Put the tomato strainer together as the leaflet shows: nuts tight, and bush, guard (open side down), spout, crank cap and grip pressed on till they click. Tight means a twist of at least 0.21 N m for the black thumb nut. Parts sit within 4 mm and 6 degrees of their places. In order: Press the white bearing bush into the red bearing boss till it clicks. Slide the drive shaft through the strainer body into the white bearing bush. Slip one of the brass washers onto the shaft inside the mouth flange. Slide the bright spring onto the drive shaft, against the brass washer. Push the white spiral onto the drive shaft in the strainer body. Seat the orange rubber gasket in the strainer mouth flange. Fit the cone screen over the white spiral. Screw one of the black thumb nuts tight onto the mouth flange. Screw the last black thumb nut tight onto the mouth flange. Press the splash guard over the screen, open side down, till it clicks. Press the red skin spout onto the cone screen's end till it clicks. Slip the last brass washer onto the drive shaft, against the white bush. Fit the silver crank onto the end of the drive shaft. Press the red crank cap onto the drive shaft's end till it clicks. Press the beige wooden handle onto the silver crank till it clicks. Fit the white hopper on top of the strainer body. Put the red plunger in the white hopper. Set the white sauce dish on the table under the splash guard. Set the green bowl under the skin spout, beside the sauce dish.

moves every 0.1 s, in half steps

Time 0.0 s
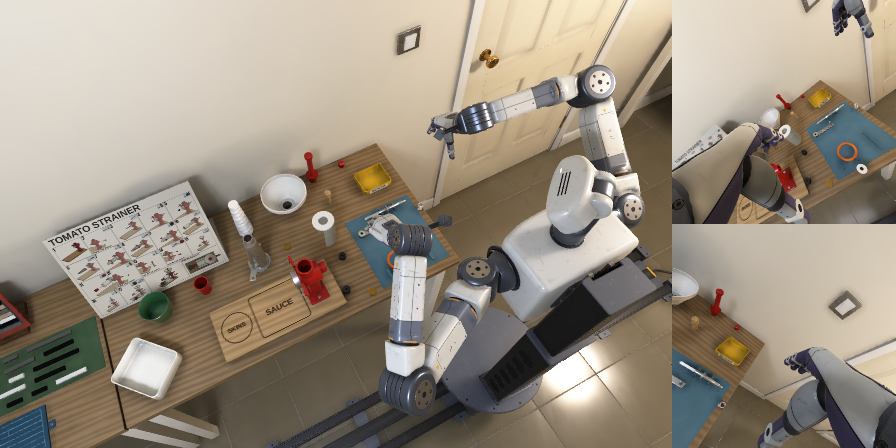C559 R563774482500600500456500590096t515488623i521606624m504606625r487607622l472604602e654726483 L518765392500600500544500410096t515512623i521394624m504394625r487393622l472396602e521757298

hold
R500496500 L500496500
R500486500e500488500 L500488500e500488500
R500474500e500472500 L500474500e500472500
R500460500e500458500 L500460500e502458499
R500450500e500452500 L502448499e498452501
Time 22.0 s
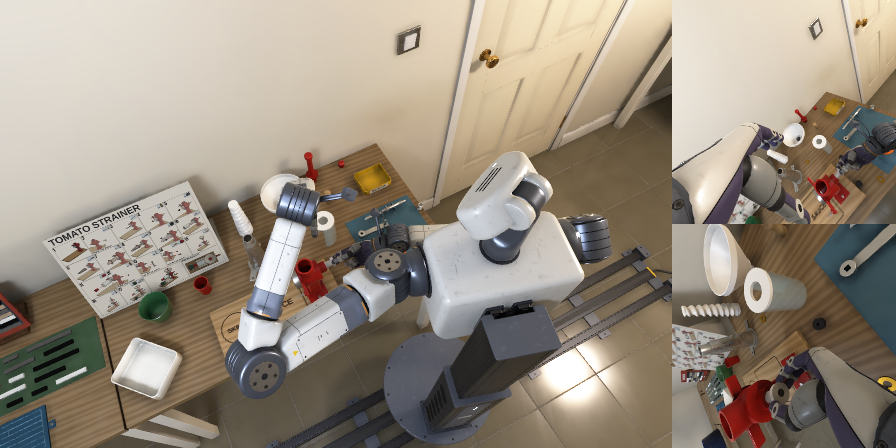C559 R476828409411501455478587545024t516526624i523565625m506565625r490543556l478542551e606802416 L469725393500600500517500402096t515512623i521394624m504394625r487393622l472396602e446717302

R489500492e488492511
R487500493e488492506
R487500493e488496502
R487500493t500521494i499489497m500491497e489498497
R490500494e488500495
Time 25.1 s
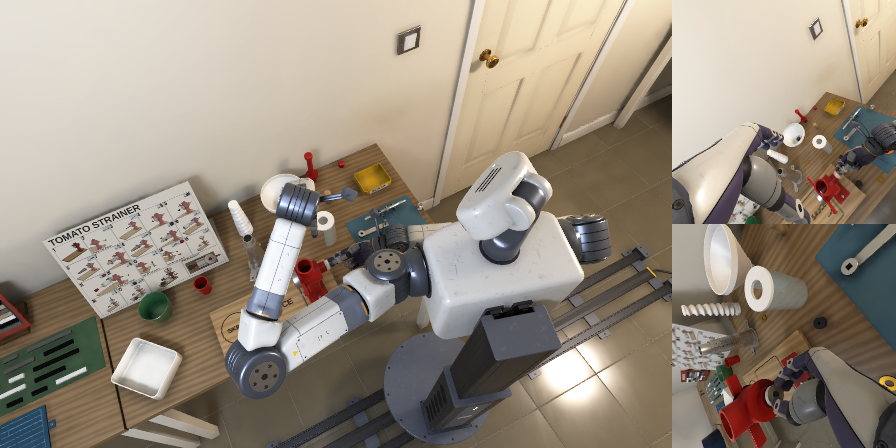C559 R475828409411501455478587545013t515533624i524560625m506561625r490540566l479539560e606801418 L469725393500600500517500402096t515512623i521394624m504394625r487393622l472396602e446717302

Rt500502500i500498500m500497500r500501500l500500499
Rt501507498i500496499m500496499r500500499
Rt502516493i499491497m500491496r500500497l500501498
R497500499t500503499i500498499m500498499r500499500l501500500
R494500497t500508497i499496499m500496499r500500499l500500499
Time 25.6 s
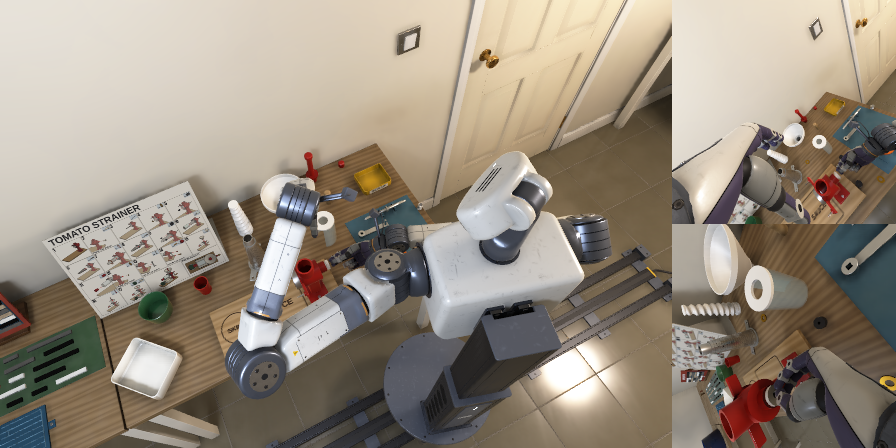C559 R475828409411501455478587545000t516544621i523555624m506554622r490540564l479539558e606801417 L469725393500600500517500402096t515512623i521394624m504394625r487393622l472396602e446717302

R490500494t499494502i500503501m500503502r500500502l500500501
R489500492t500504499i499498500m500498500r500501499l500500499
R488500495t499491503i501504501m500504502r500500502l500500502
R488502495i501503501
R488500495
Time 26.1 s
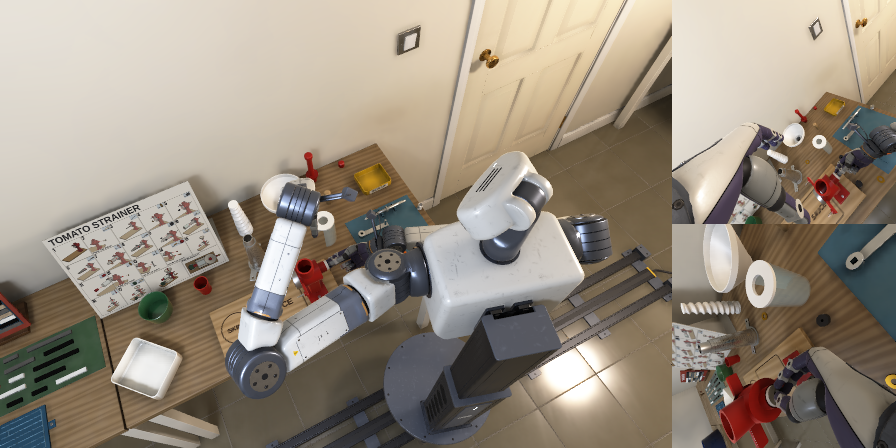C559 R473828408411501455479587545001t515540623i523556624m506557624r490540566l478539560e603801416 L470725393500600500517500402096t515512623i521394624m504394625r487393622l472396602e446717302

R485498492t500494502i501503502m500502501
R481496490t500493502i501504502m500502501e484496499
R477496487i501505502e481496498
R474496484t500492503i501506502m500502501e478496493
R468496483i501507502e477498490
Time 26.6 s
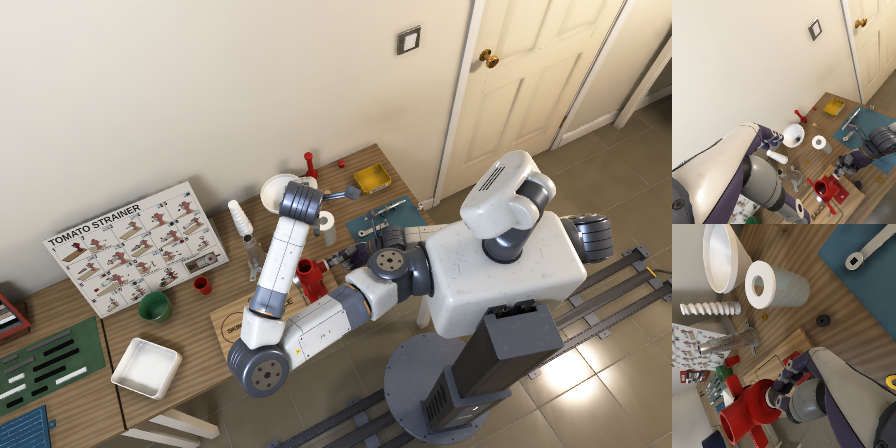C559 R473829408411501455479587545003t514538623i523555625m506558625r490540566l478539560e602801416 L471725393500600500517500401096t515512623i521394624m504394625r487393622l472396602e446717302

R468496481t501491503i501508502m500503501e474498489
R467496479t501491503i501508502e477500490
Rt502490503i501503501e477498490
R491504496i500497499
R491502496501500497500t503490502m500499500
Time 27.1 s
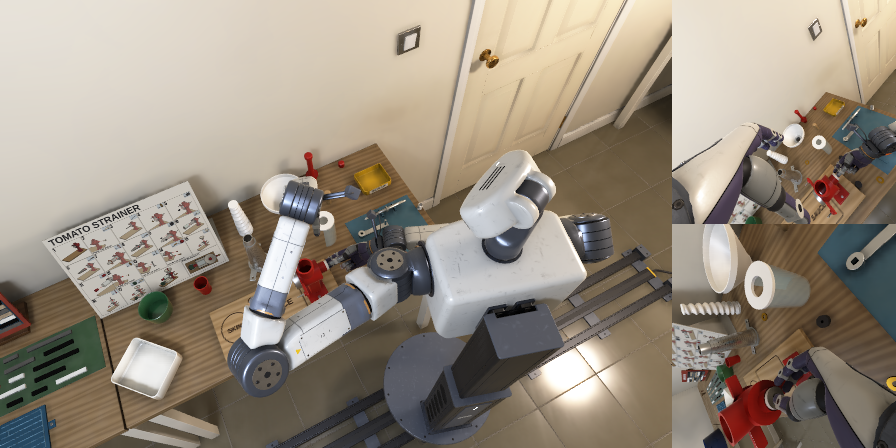C559 R473829409411501455478587545010t515535625i524561626m506560626r490540566l478539560e602801417 L470725393500600500517500402096t515512623i521394624m504394625r487393622l472396602e446717302

Ri499497499
R488494490500500500500
hold
Rt502495501
L496504502499500498500
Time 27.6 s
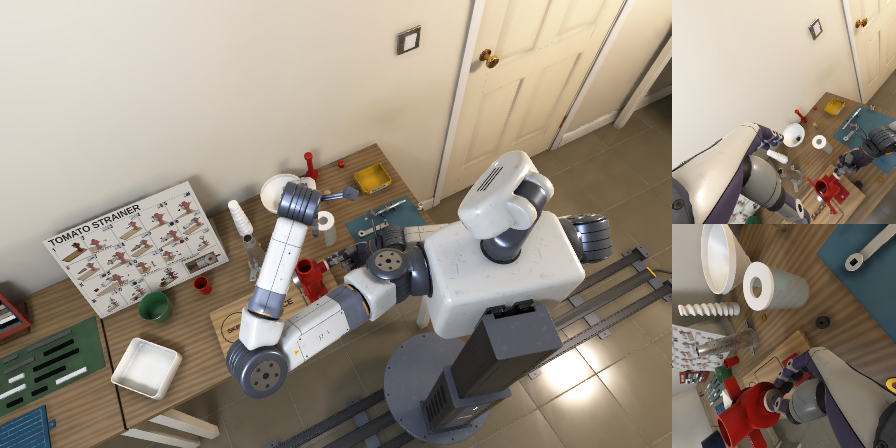C559 R473830409411501455479587545010t514533625i523559625m506559625r490540566l478539560e603801417 L470725393500600500517500402096t515512623i521394624m504394625r487393622l472396602e446717302

R495496494 L505512522495504491500
R504496500 L516522548494510483500
R524494512504500498500t502495501 L529536582488522472500
R550492528506498495500t501498501 L538546604484530465500
R581482544516492487500t499504499e570478554 L543548610482534464500
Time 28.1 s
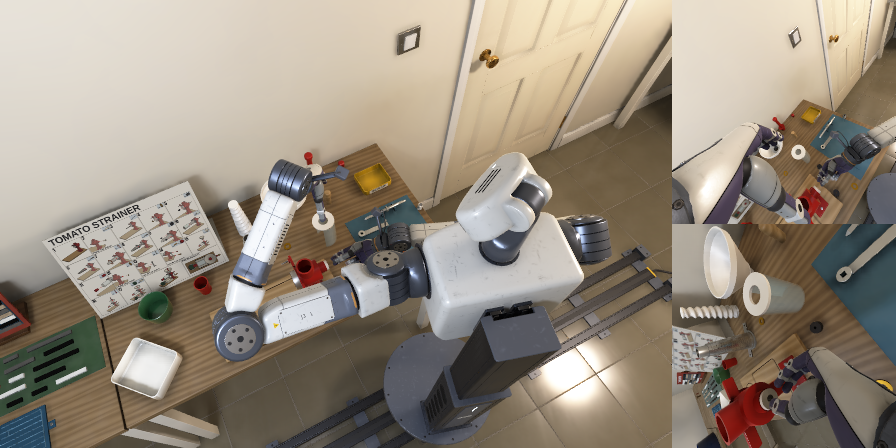C559 R479828412411505455480586547014t517530626i523559625m506559625r490540566l478539560e607801418 L476732409519598489500489401096t515512623i521394624m504394625r487393622l472396602e436717320

R603470551527486482500t498505499e584458576 L544544608484532465500
R618460554535482475500t499505499e591440584 L543544606484532465500e466614686
R626458552537478472500e591426581 L544550608484532465500e493606675
R625454555540476468500e586412579 L548558615483534466500e517592664
R624452557539474466500e577400575 L552566622482534464500
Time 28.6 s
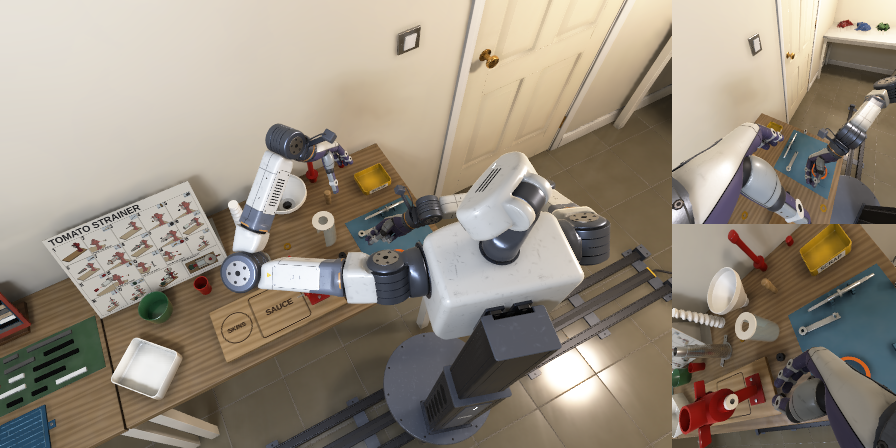C559 R509820425424539448489572569008t515535625i523559625m506559625r490540566l478539560e629787437 L488744435540585466468479408096t515512623i521394624m504394625r487393622l472396602e429742364

R621454564534474462500e568394566 L553570625481530467500
R618456572533474458500e559388557 L554578623480526470500
R611460580528474454500e545388549 L552586613481520476500
R607462589524474450500e532390540 L547596604482512482500
R604468593518474448500e523400531 L540610587483496498500
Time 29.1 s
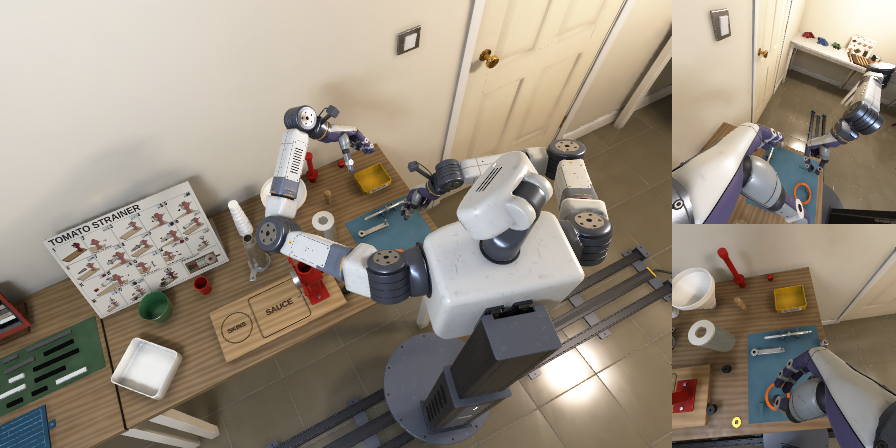C559 R538811444456574449497556583008t515535625i523559625m506559625r490540566l478539560e643761450 L502764463549567445447473420096t515512623i521394624m504394625r487393622l472396602e444758395

R604474593515476450500e522414520 L531620569485480515500
R610476587516480456500e534428509 L517626538488464533500e517534502
R616474580517484464500e551438498 L507624510490454546500
R623472569520486474500e573450485 L497614486494448553500
R630468559523486484500e594456469 L492602475497448555500
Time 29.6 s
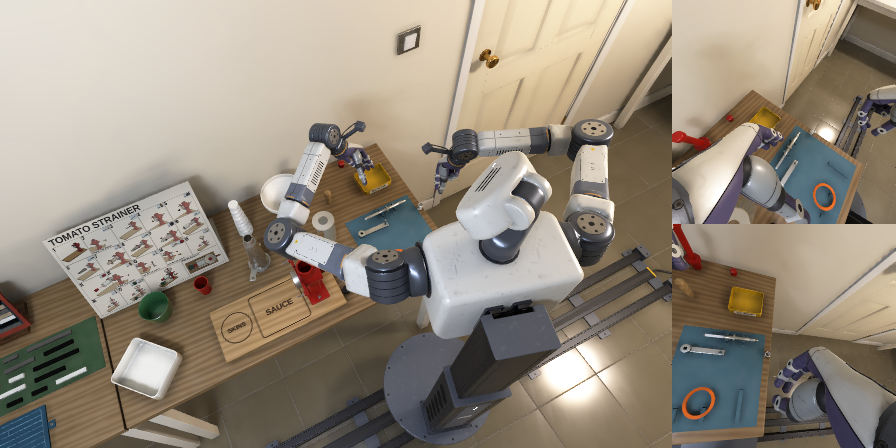C559 R567806463488589457500543590008t515535625i523559625m506559625r490540566l478539560e653744451 L504795469543577453488453412096t515512623i521394624m504394625r487393622l472396602e448765397

R632464547526488493500 L490594472500448556500
R634464537527488500500 L492592472500448556500
R635466530528488506500 L492594471502450555500
R635468527529490508500 L492594472503452555500
R635470522531490509500e622478379 L495604478513460552500
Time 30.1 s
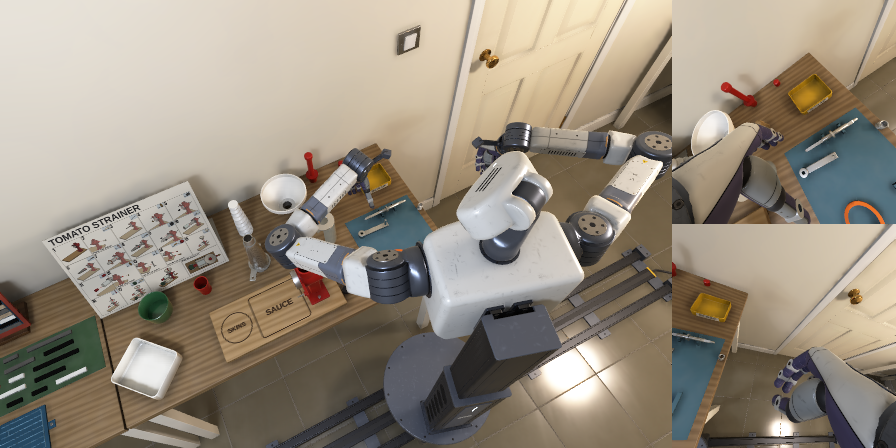C559 R600797473489597478490521597008t515535625i523559625m506559625r490540566l478539560e683738432 L501819462520593469545463419096t515512623i521394624m504394625r487393622l472396602e448769393

R636472520532488510500 L503610492522470547500
R638470519533486512500 L510614511535494534500
R637468517535486511500 L516604528542516521500
R631468514537486510500 L516592530537526510500e513530477
R617470509536488508500 L511576521524522503500
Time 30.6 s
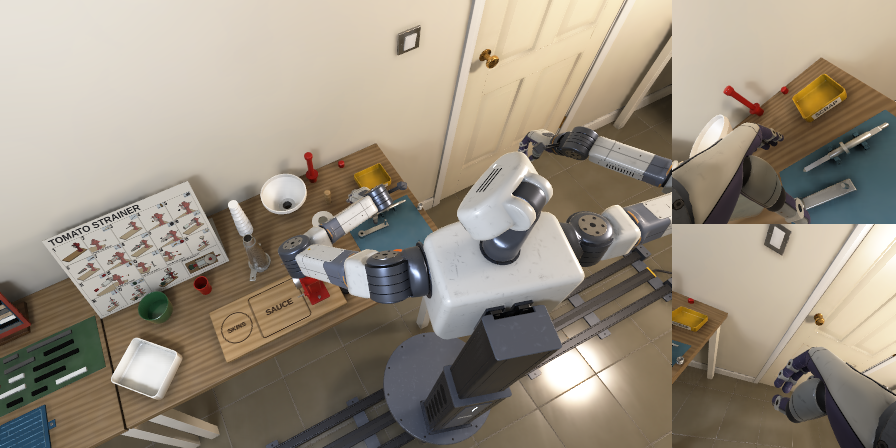C559 R633790478481598506478490597008t515535625i523559625m506559625r490540566l478539560e705734397 L504844467500600497548497412096t515512623i521394624m504394625r487393622l472396602e454780391

R598474508533488503500 L505546513513512500500
R580480506535488498500 L501522506
R554486504537486490500
R534494500537488485500
R512498498526492489500
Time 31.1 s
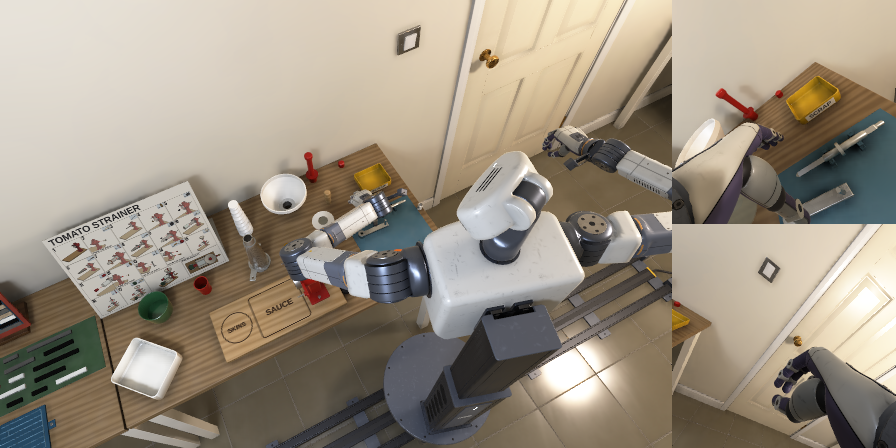C559 R648786479485593533466464587008t515535625i523559625m506559625r490540566l478539560e709730377 L504848468500600501545500411096t515512623i521394624m504394625r487393622l472396602e455782389

hold
hold
R501500502
hold
hold
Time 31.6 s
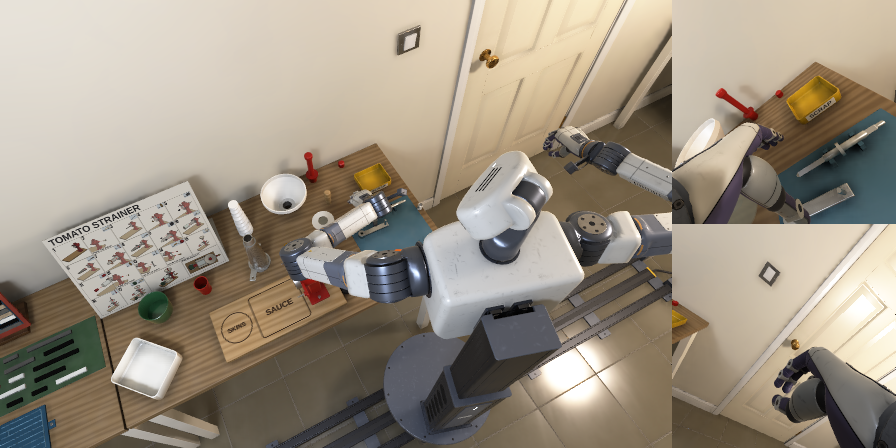C559 R648786479486593535466462586008t515535625i523559625m506559625r490540566l478539560e709730376 L504848468500600500545500411096t515512623i521394624m504394625r487393622l472396602e455782389

hold
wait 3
R502500499
Li501500500r500508501l500501501
Li502500500m501500500r500538496l502520507
Li502500500m502500500r502563471l505552498
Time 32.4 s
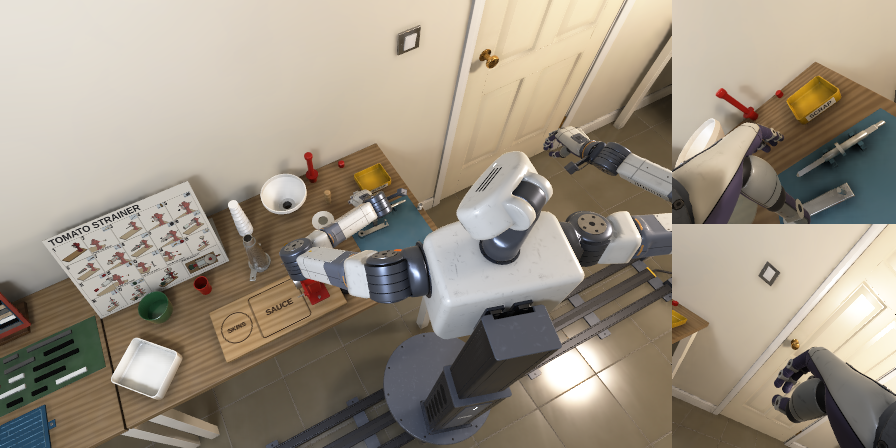C559 R649786479486593535466462586008t515535625i523559625m506559625r490540566l478539560e709730375 L504848468500600500545500411096t515512623i522395624m504394625r487408623l472401605e455782389

Lr502553450l507562471
Lr502525452l505540452
Lr501504474l502513464
Ll500500483
Lr500500498l500499496
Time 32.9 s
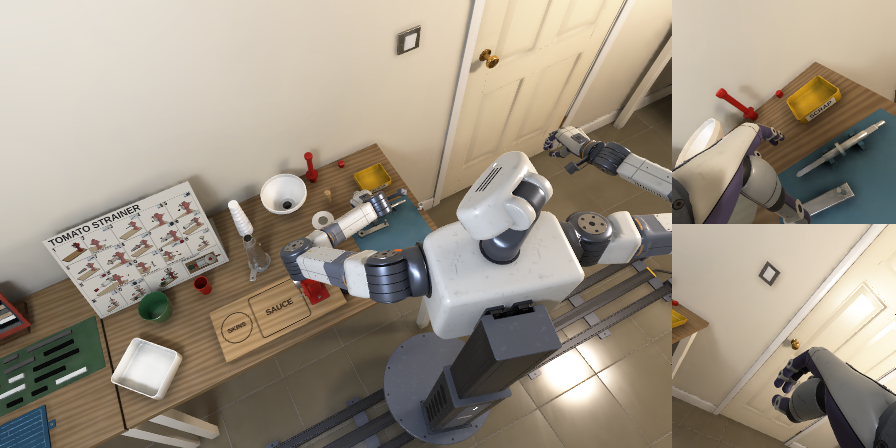C559 R649786479486593535466462586008t515535625i523559625m506559625r490540566l478539560e709730375 L504848468500600500545500411096t515512623i523394624m506394625r490460568l478462563e455782389

L494510489t500489501i500515501m500512500r500500498l500499497
L487526471t500488501
L482540456498502501500t500486501i501512500m500512500
L482544457t500488500i501511500m500512500
L487540471t500488500i500512500m500512500
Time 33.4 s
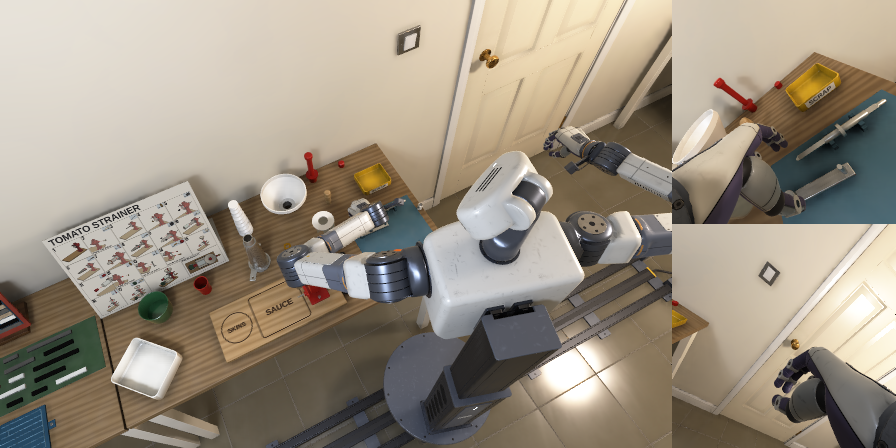C559 R649786479486593535466462586008t515535625i523559625m506559625r490540566l478539560e709730375 L501854462500600500544500410070t515496625i524412625m506409625r490460566l478461560e453783384

L493530486t500488500i500512500m500512500
L496520497t500489500i500506500m500512500
L501512502t500491500i500505500m500505500
L510506506t500498500i500504500m500505500
L519500510t500497500m500503500
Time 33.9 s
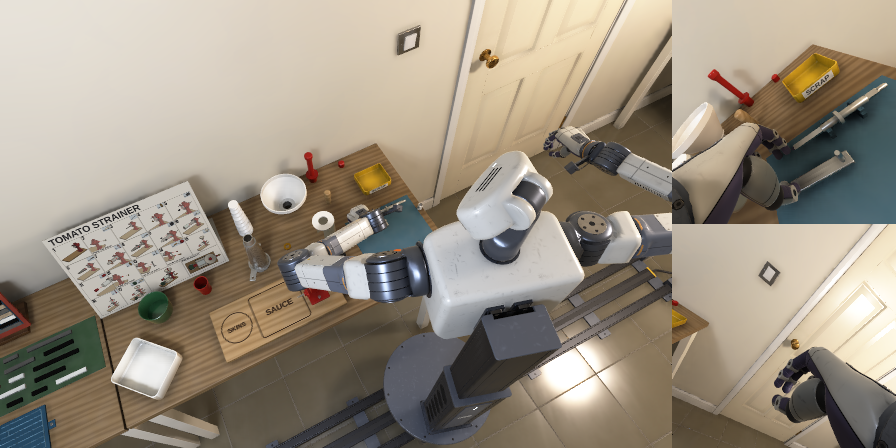C559 R649786479486593535466462586008t515535625i523559625m506559625r490540566l478539560e709730375 L501859460500600500544500410042t515481625i524425625m506424625r490460566l478461560e454785383

L525498514t500497499i500502499m500503499e515506521
L526498516t501487498i499506499m500507498r500499498l501500498
L522500511t501480495i499510498m500510497r500500497
L513500507t501485497i499508499m500508498r500500497l501499497
L505494502t499510502i501495501m500495502r500500502l500500501
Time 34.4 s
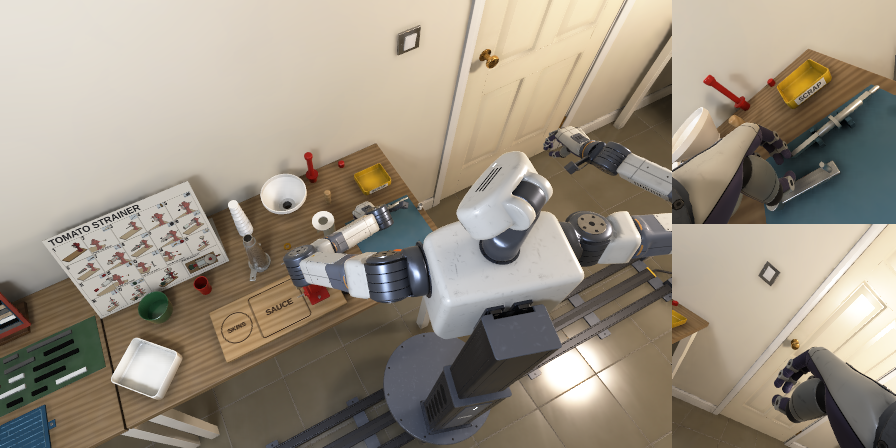C559 R649786479486593535466462586008t515535625i523559625m506559625r490540566l478539560e709730375 L505859463499600500545500410015t516464621i522432624m506435623r490460563l479461557e457786387

L504482498i502493502r500500502
L511470508i502493501r500500502
L524466526i500498500r500500501
L545470544i500501499
L560482559e551506559
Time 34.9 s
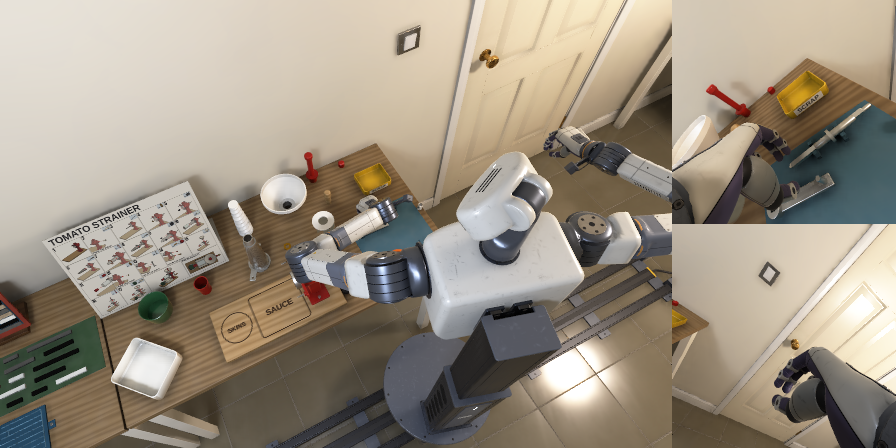C559 R649786479486593535466462586008t515535625i523559625m506559625r490540566l478539560e709730375 L510853467500600500544500410038t515480624i524426625m506427625r490460566l478461559e460786391

L564492564i500501500
L562500558
L543502539
L522500520
hold
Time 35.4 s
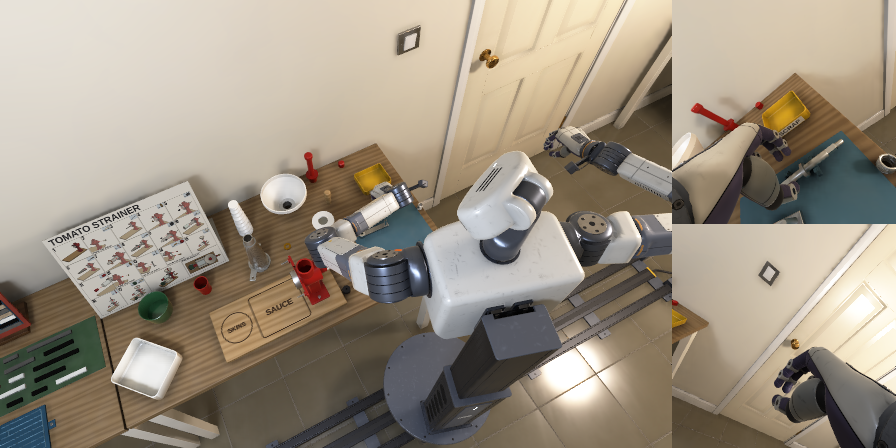C559 R649786479486593535466462586008t515535625i523559625m506559625r490540566l478539560e709730375 L522852479500600499544500410038t515480624i524427625m506427625r490460566l479461559e472788401

hold
L500500500
hold
hold
hold
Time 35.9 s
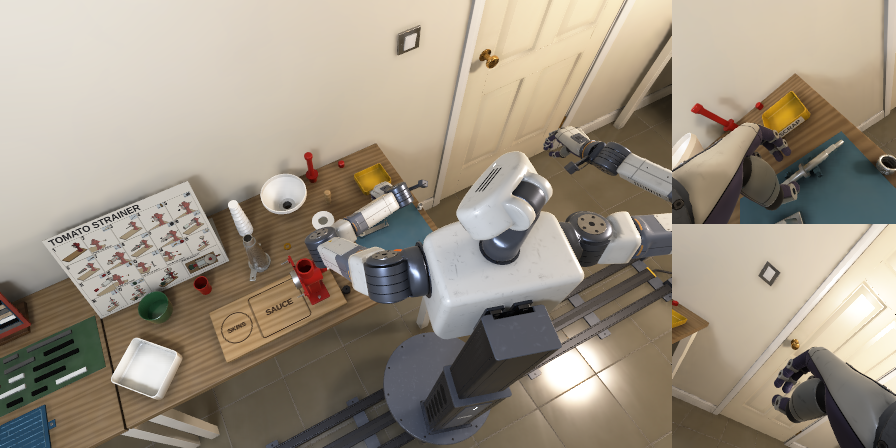C559 R649786479486593535466462586008t515535625i523559625m506559625r490540566l478539560e709730375 L522852479500600500544500410038t515480624i524427625m506427625r490460566l479461559e472788401

L503500501
hold
hold
hold
L481496481494492497500
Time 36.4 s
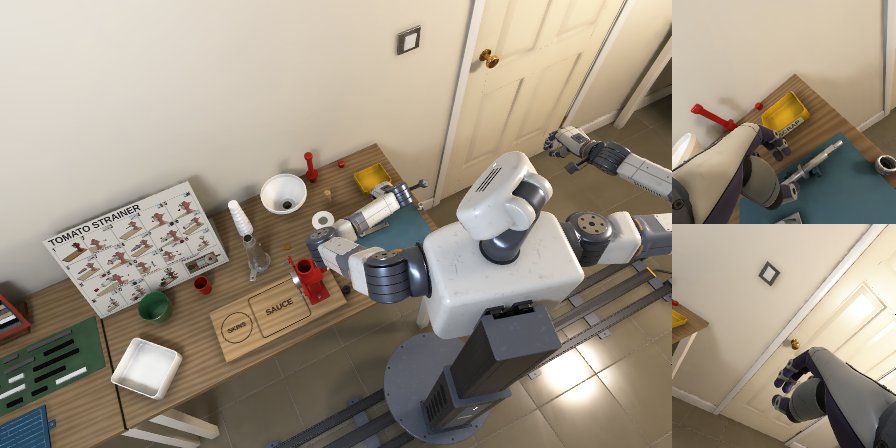C559 R649786479486593535466462586008t515535625i523559625m506559625r490540566l478539560e709730375 L523852479500600500544500410038t515480624i524427625m506427625r490460566l479461559e472788402

L458494458487486493500
L435496439485488492500e440486457
L426500430486496491500e428478447
L428506431490500494500
L444512439
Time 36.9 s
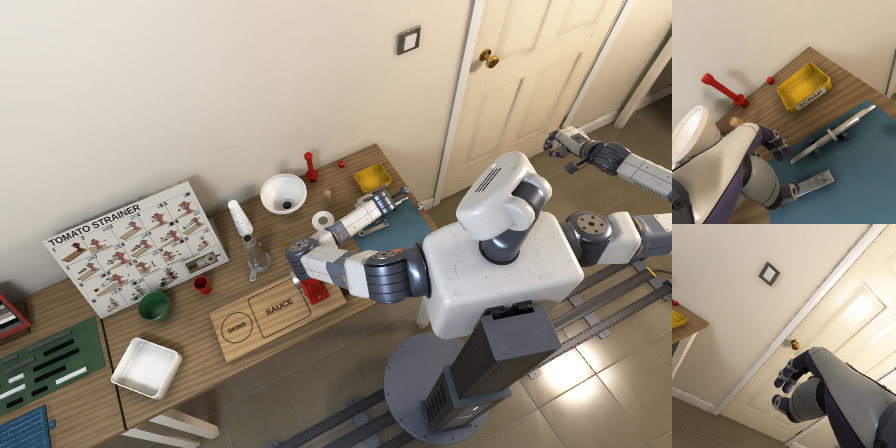C559 R648786479486593535466462586008t515535625i523559625m506559625r490540566l478539560e709731375 L507852463506599490549488414038t515480624i524427625m506427625r490460566l479461559e459785391

L467524463
L488534486
L500536500
L503530501
L503518501
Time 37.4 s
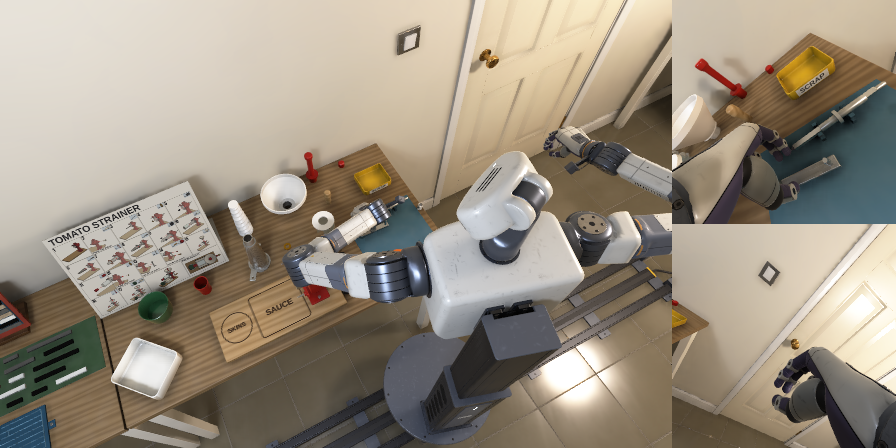C559 R649786479486593535466462586008t515535625i523559625m506559625r490540566l478539560e709731375 L505859460506599489549487414038t515480624i524427625m506427625r490460566l479461559e457786386

L505506502
L508500503
L509500504
L510500506
L509500504
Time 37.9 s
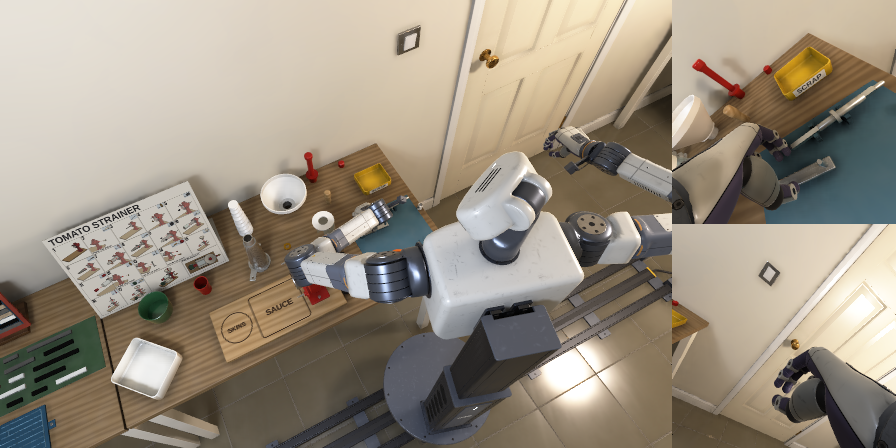C559 R649786479486593535466462586008t515535625i523559625m506559625r490540566l478539560e709731375 L506860461506599489549488414038t515480624i524427625m506427625r490460566l479461559e458787387

L506500503
L504498503
L501488502
L501478502501500502500
L515466515506500503500e504492516
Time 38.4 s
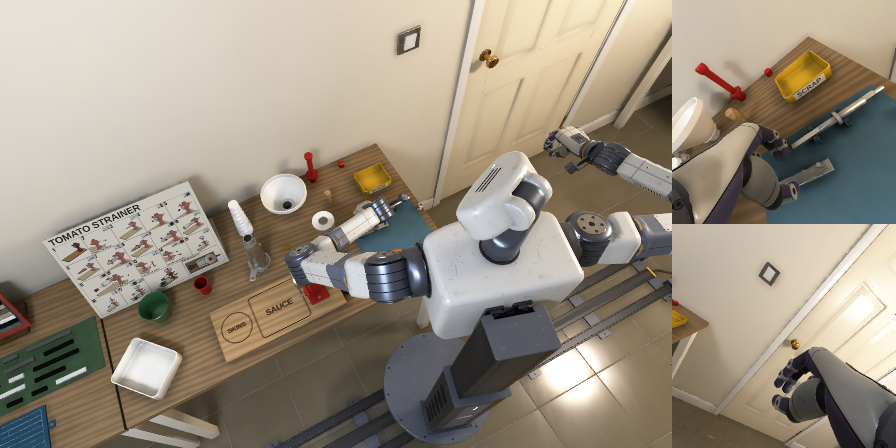C559 R649786479486593535466462586008t515535625i523559625m506559625r490540566l478539560e709731375 L507857462506599490550488414038t515480624i524427625m506427625r490460566l479461559e458787388

L534462532512500505500e520498530
L555472550515502508500e543508543
L566486563514506509500e558516551
L562500563510506506500e561514549
L550504553e553510542
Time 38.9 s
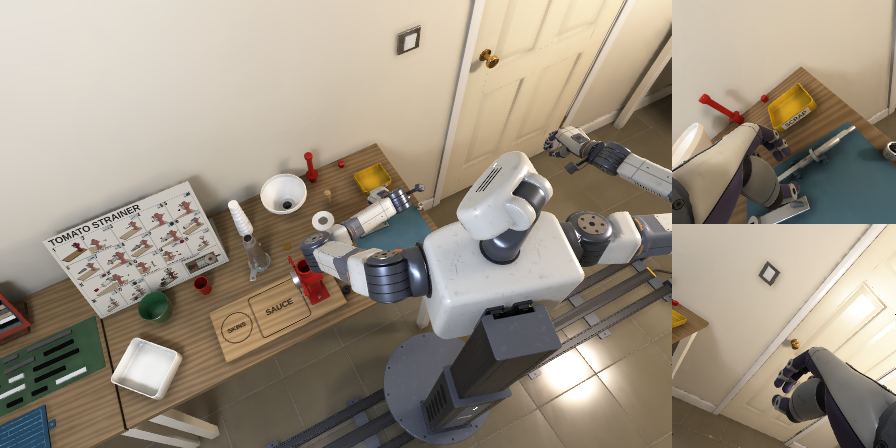C559 R649786479486593535466462586008t515535625i523559625m506559625r490540566l478539560e709730375 L520852475500600500547500412038t515480624i524427625m506427625r490460566l479461559e468788398

L529504530
L511502512500500500500
hold
L499500498
hold
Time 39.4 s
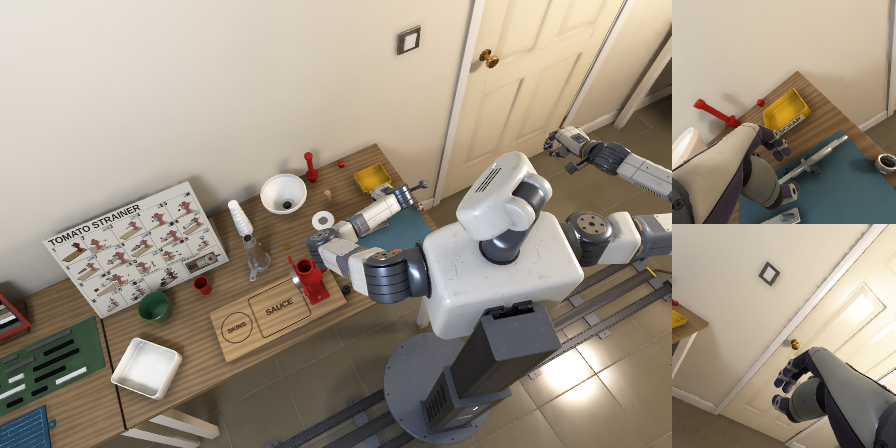C559 R649786479486593535466462586008t515535625i523559625m506559625r490540566l478539560e709731375 L523853478500600500547500412038t515480624i524427625m506427625r490460566l479461559e473789401

L500508500500498500500
L500518500
L500528500500496500500
L498530501
L501526502502496499500
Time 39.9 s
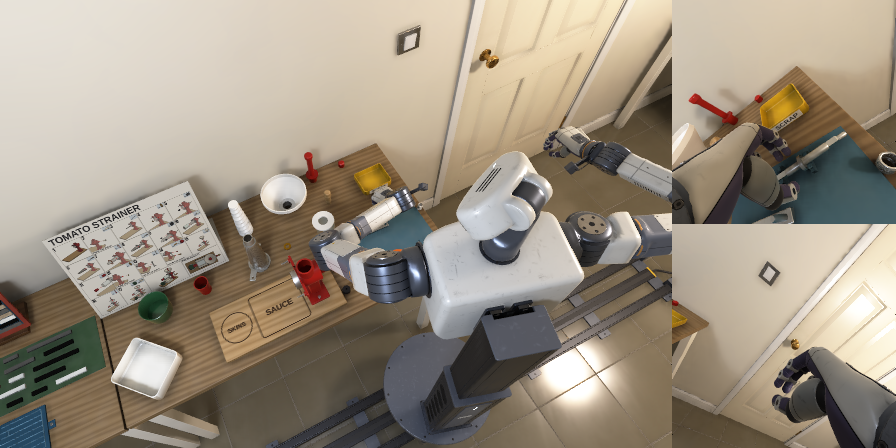C559 R649786479486593535466462586008t515535625i523559625m506559625r490540566l478539560e709731375 L522858478500600500549500413038t515480624i524427625m506427625r490460566l479461559e474791400

L500520500
L500514500
hold
L500502500
hold
Lt500495500i500505500m500505500
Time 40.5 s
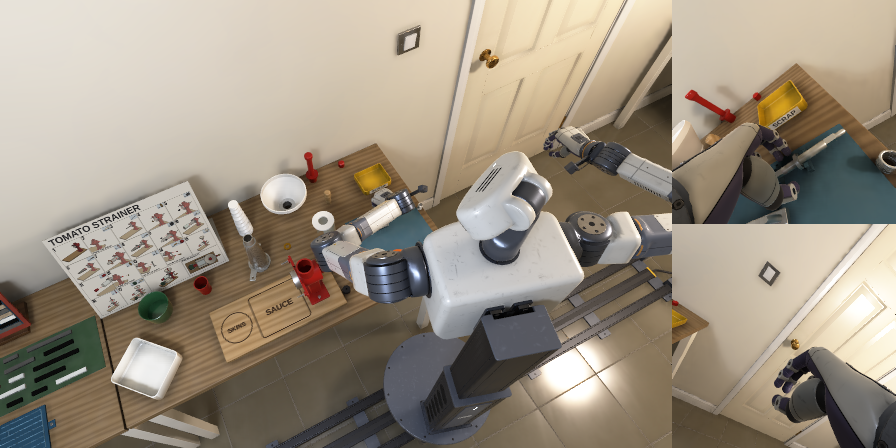C559 R649786479486593535466462586008t515535625i523559625m506559625r490540566l478539560e709731375 L522860478500600500550500413037t515480624i524427625m506427625r490460566l479461559e476792400

hold
Lt500495500i500505500m500505500
Lt500495500i500505500m500505500
Lt500496500i500505500m500505500
Lt500496500i500506500m501505500
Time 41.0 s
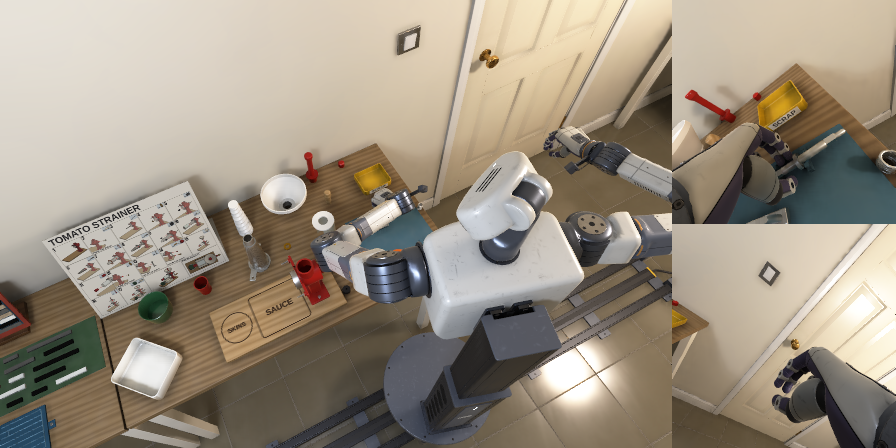C559 R649786479486593535466462586008t515535625i523559625m506559625r490540566l478539560e709731375 L522860478500600501550500413021t515472624i524436626m506436625r490460566l479461559e476792400

Lt500495500i500506500m501505500
Li500506500m500505500
Lt500495500i500506500m500506500
Lt500495500i500502500m500506500
L502502499t500495500m500500499
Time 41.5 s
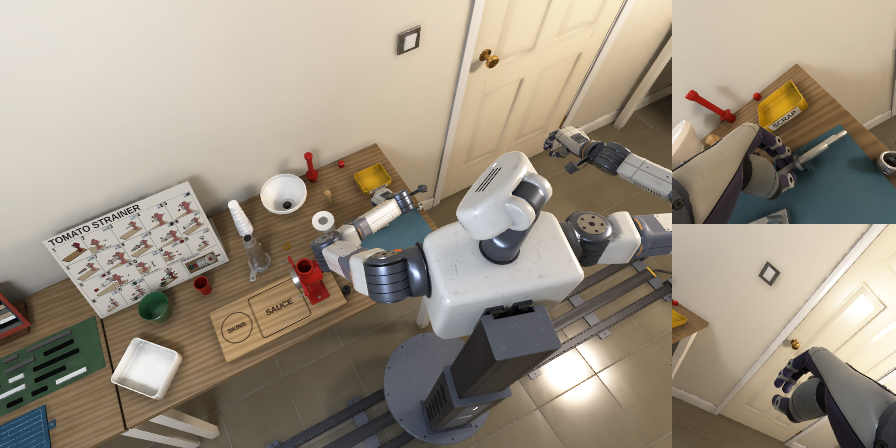C559 R649786479486593535466462586008t515535625i523559625m506559625r490540566l478539560e709731375 L522860478500600501550500413009t515466625i524442626m507442627r490460566l479461559e476792400

R500500500 Lt500496499i499504499m499503498
Lt501490496i498508497m499507496r500499498l500500498
Lt502484494i498512496m499511496r500500497l501500497
Lt502483493m500511495r500500497
Lr500500497l501499497
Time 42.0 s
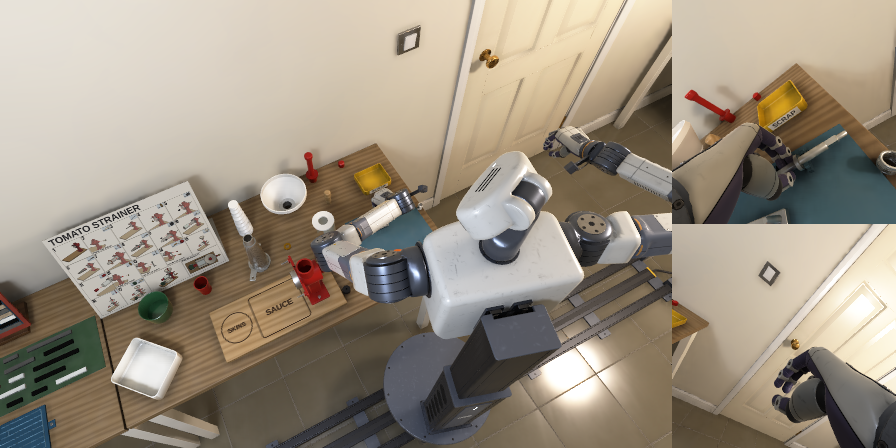C559 R649786479486593535466462586008t515535625i523559625m506559625r490540566l478539560e709731375 L522861478500600501550500413006t515465624i524444626m507443625r490460563l479461556e476792400

Lt502483494m499509496r500500497
Lr500500497l500500498
Li497510496r500500497l500500498
L501496497
L501484497r500499498l500499498
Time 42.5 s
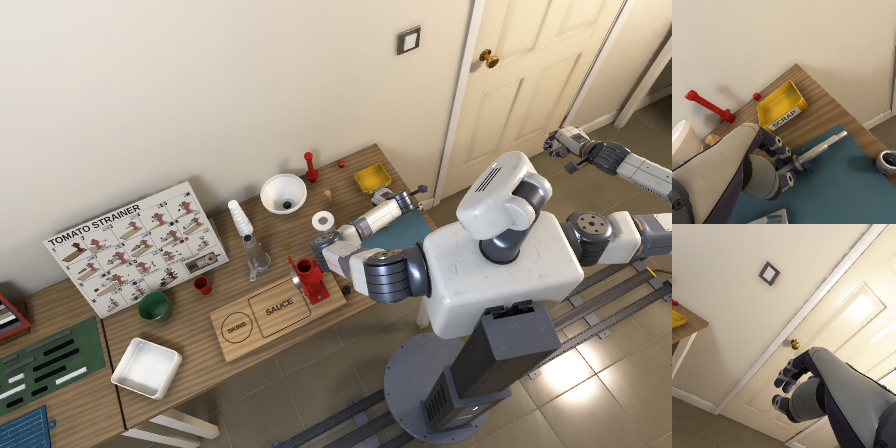C559 R649786480486593535466462586008t515535625i523559625m506559625r490540566l478539560e709731375 L522860478500600500550500413007t515464624i524443626m506442626r490460559l479460553e476792400

L499468498
L499454498
L500452500r499499498l500499499e485482510
L500468500
hold
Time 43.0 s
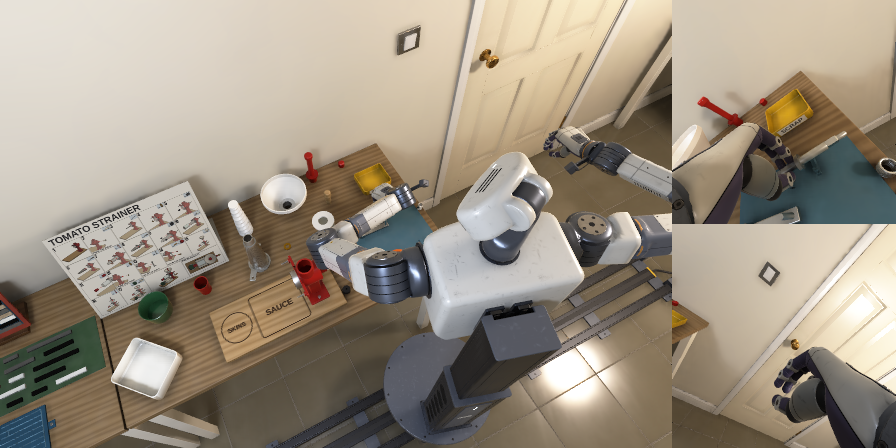C559 R649786479486593535466462586008t515535625i523559625m506559625r490540566l478539560e709731375 L522852477500600501550500413007t515465624i524444626m506443625r490458556l478459551e473789401

Lr500498499
hold
hold
B502496500
B505484500
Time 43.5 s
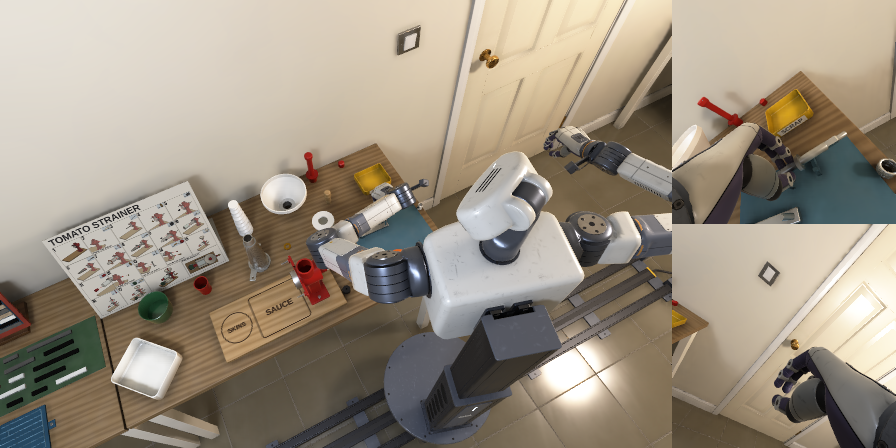C559 R649785480486593535465462586008t515535625i523559625m506559625r490540566l478539560e709731376 L523852478501600501550500413007t515465624i524444626m506443625r490457556l478458551e473789401

B509468500
B513456499
B514453499
B512459500
B508472500
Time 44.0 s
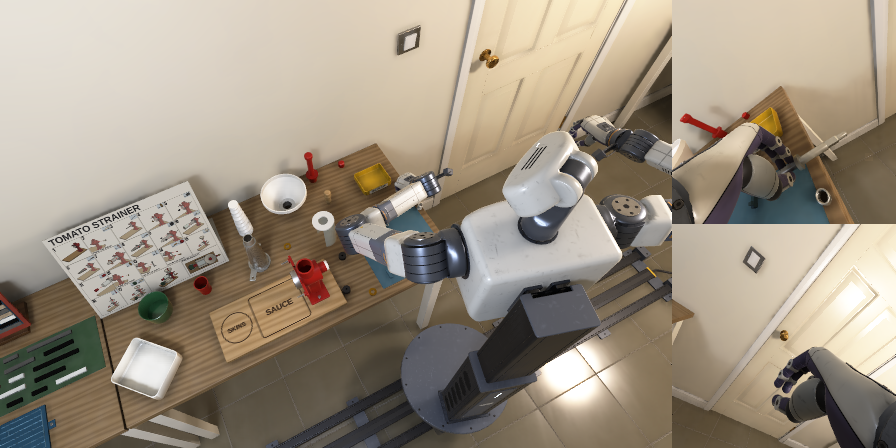C559 R672787491485593535466462586008t515535625i523559625m506559625r490540566l478539560e728731385 L545852489500600500550500413007t515465624i524444626m506443625r490457556l478458551e492789411

B503489500
L488498495
hold
hold
hold
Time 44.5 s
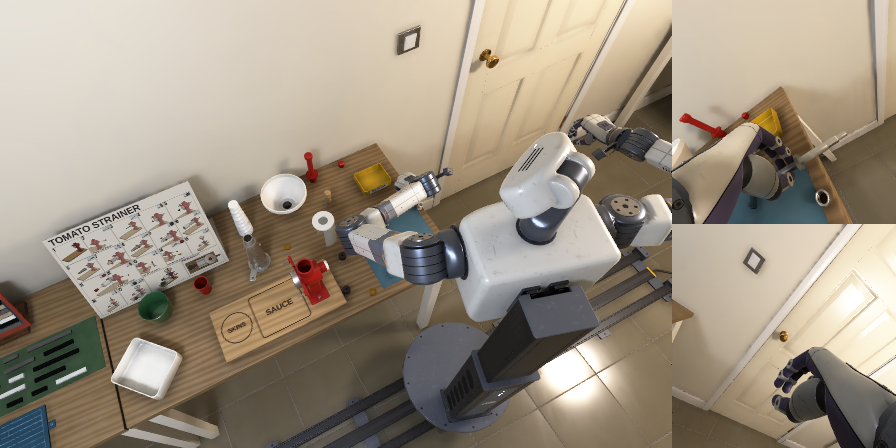C559 R670785490486593535466462586008t515535625i523559625m506559625r490540566l478539560e731731386 L544852488501600501550500413007t515465624i524444626m506443625r490457556l478458551e495789412

hold
hold
hold
hold
hold
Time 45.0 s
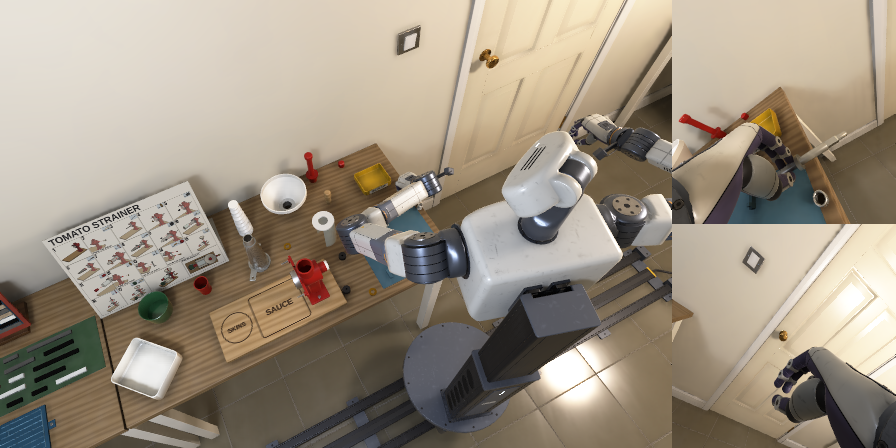C559 R670786490486593535466462586008t515535625i523559625m506559625r490540566l478539560e731731386 L544852489500600501550500413007t515465624i524444626m506443625r490457556l478458551e495789412

hold
L477490499505502502500
L449482497512504505500
L414470495512504505500
L399462496508504503500e424462463
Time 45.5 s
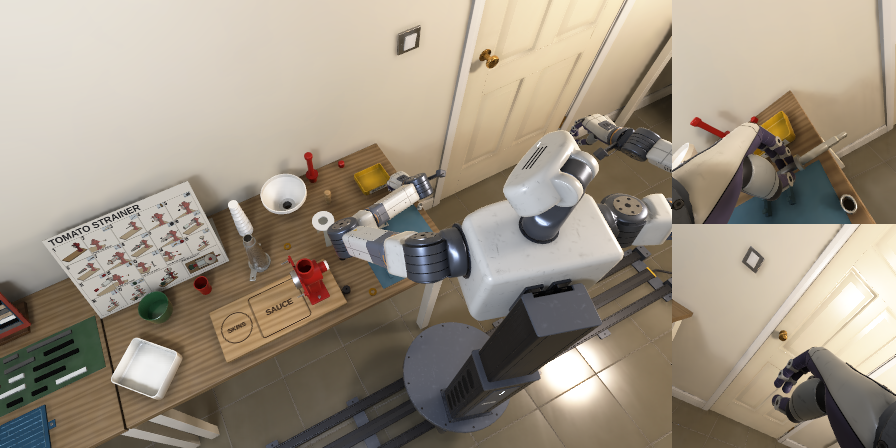C559 R671786490486593535466462586008t515535625i523559625m506559625r490540566l478539560e731731386 L533848488498600506548507412007t515465624i524444626m506443625r490457556l478458551e488787408

L386452498505504502500e419450461
L392448500504504503500e425446460
L396444500t501482493m500508496e431446459
L396436500503502501500e438444458
L401428499503502501500e442442458
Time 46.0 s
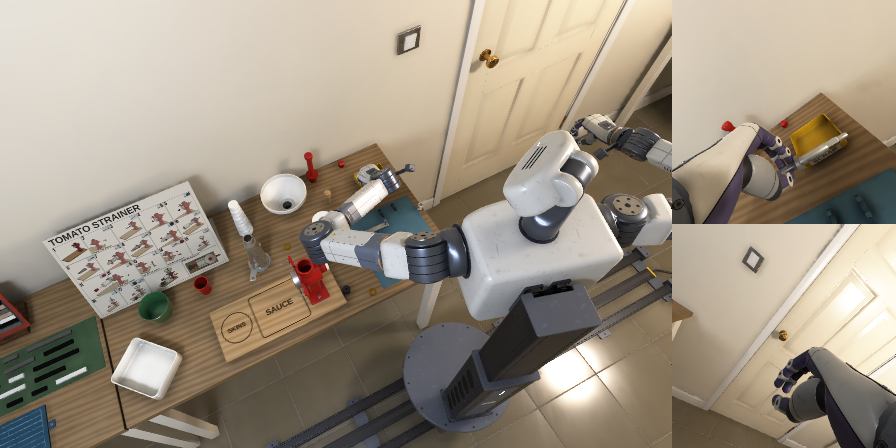C559 R671786490486593535466462586008t515535625i523559625m506559625r490540566l478539560e731731386 L507834488496599510546510412006t514465624i524444626m506443625r490457556l478458551e470774398

L403420500504502503500e448440460
L411416503505500502500e455442465
L415414506
L418412506504498500500
L420410507504500500500
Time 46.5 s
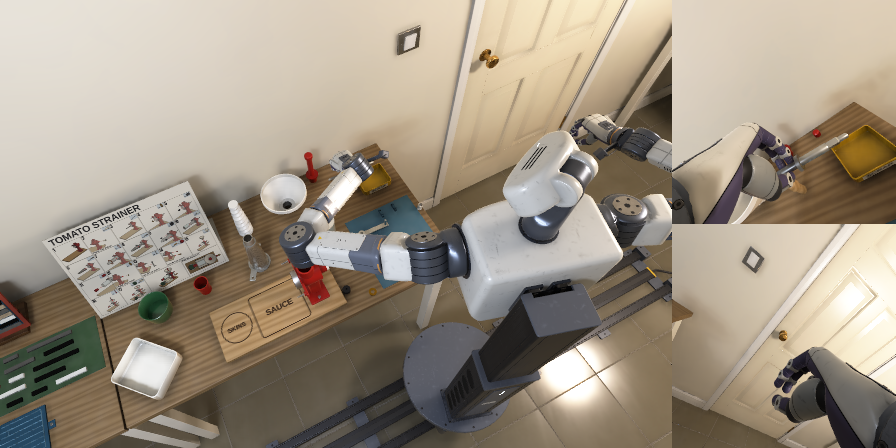C559 R671786490486593535466462586008t515535625i523559625m506559625r490540566l478539560e731731386 L485814490495599513545514412006t514465624i524444626m506443625r490457556l478458551e459760389

L423408504504498500500
L426408500506498499500
L423408499507498501500
L423410499505498502500
L426408500505498502500
